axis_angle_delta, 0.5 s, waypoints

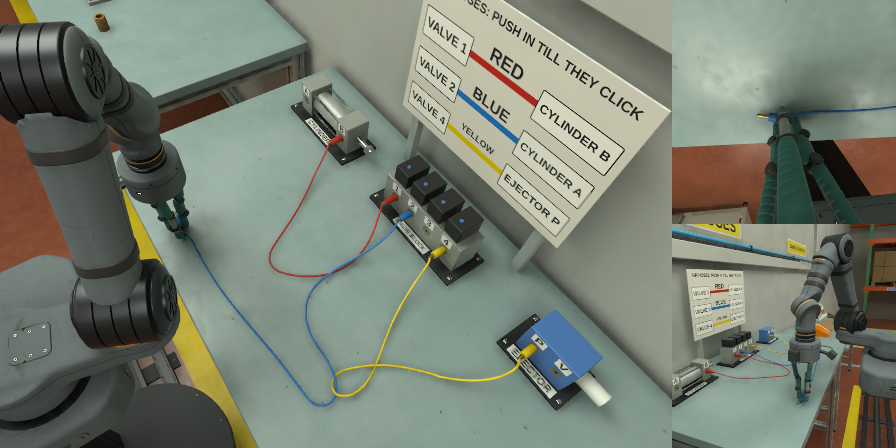R 330 208 16, 0 0 -100, 68 -74 0, 17. Base. Camera 282 -383 787, 34 45 -83, 82 -56 3

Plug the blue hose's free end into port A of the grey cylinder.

position: 0.0 -0.1 0.8; rotation: 0.89 -0.46 0.07 0.1; gripper: 0.9
base: 0.0 0.0 0.0
